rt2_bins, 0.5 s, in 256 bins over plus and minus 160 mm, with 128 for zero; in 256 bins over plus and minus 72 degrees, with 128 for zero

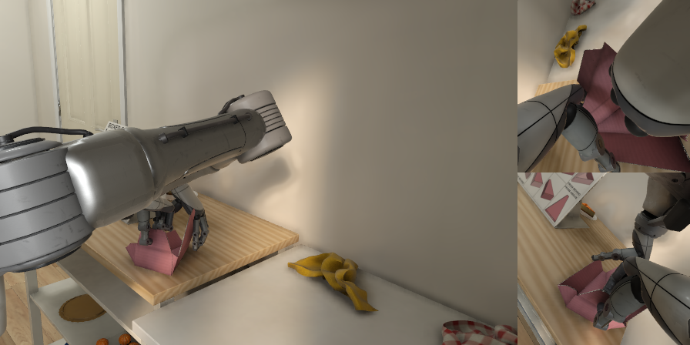R 582 90 72, 0 0 -100, 99 12 0, 0, tips 17 32 122, 22 45 118, 7 49 68, -11 46 60. L 680 101 50, -14 34 -93, -34 87 37, 104, tips 9 10 133, 24 -113 135, 7 -113 135, -12 -113 131. Base. Camera -103 -596 527, 84 48 -27, 51 -86 6

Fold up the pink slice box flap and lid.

0 128 128 128 128 128 128 255 128 128 128 128 128 128 128 128 128 128 128 128 135 141 118 101 119 103 1 128 128 128 128 128 128 128 128 128 128 128 128 128 128 128
